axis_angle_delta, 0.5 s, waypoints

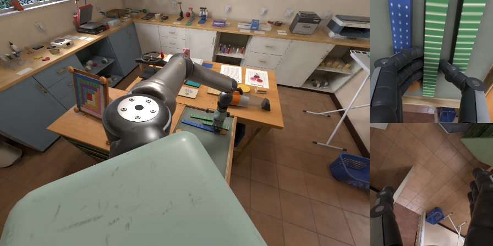R 390 -358 443, 0 0 -100, 0 100 0, 126, tips 0 -75 145, 23 74 147, 0 74 147, -23 74 147. L 518 453 22, -2 -2 -100, 70 72 -3, 27, tips 0 22 144, 23 -21 146, 0 -22 147, -23 -22 146. Base. Head 64 52. Camera 85 67 728, 27 55 -79, 90 -44 0

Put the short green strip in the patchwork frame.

right position: 0.0 0.0 0.0
left position: -0.1 0.0 -0.4; rotation: -0.87 0.23 -0.43 0.2; gripper: 0.8; thumb: 0.0 -0.4 0.1; index: 0.0 0.6 0.1; middle: 0.0 0.6 0.0; ring: 0.0 0.5 0.0
base: 0.0 0.0 0.0
head: -0.1 0.0
